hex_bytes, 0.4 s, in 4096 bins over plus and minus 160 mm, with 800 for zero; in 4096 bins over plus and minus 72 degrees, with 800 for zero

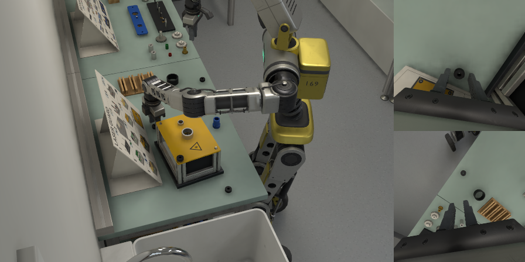R -21 1263 1810, 0 100 0, -38 0 -93, 20. L -178 1449 1457, 0 100 0, 53 0 -85, 43. Base. Camera 1475, 0 72 70, 100 0 0

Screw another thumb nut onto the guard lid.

800800800800800800D0F7F680086C8008008009CB800800800
